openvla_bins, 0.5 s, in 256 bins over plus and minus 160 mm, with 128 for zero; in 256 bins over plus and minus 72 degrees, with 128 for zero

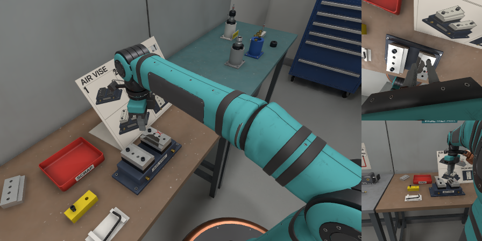R -125 11 745, -1 73 68, 8 -68 73, 24. Camera 1525, 0 -73 -68

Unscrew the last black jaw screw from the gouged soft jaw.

135 133 146 128 153 151 55
